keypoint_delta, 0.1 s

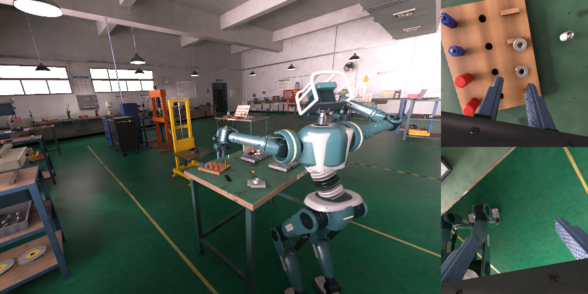R 865 301 1338, 0 100 0, 96 0 29, 110. L -25 470 1364, -13 97 22, 86 0 51, 32. Base. Camera 568, -2 27 96, 100 6 0

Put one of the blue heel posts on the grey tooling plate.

R500500500 L452504499481498508491498494
